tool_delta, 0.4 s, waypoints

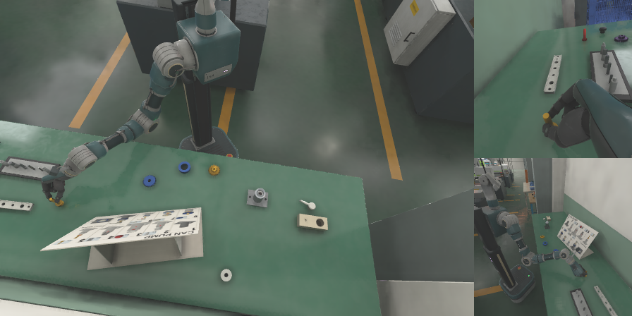R -651 904 269, -16 69 -70, -97 0 22, 2, tips 15 32 124, 16 55 125, 6 43 68, -10 40 60, -21 40 55. Base. Camera 1753, 7 88 47, 100 -8 0

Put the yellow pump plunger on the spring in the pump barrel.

R509490447513500487498t501506498i501494498m500501498r500500500l500500499 B500499500
